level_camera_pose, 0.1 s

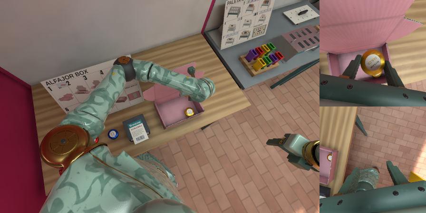R 431 495 40, 13 98 16, 78 0 -62, 66. L 162 639 332, -1 90 44, 100 1 1, 55. Base. Camera 1636, 3 93 36, 100 -3 0
R608624260513598516578500438066 L540660333499590544600501501055 B500500500

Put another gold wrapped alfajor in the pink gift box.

L543672334499588547600500503051
